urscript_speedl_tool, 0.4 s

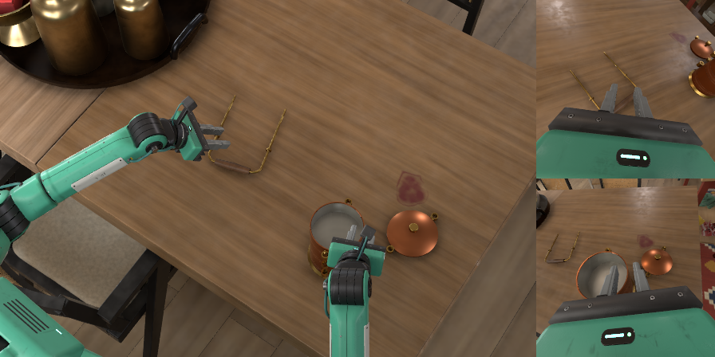R 122 1750 788, 19 57 80, 97 0 -23, 28. L -192 1802 1064, 71 64 30, 40 0 -92, 30. Camera 2714, -4 88 47, 100 4 0

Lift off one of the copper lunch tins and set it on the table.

speedl(in_tool([-0.034, 0.000, 0.087, 0.01, 0.01, -0.02]), a=5) # right
rq_move(191) # right
speedl(in_tool([0.000, 0.000, 0.000, 0.00, 0.00, 0.00]), a=5) # left
rq_move(185) # left
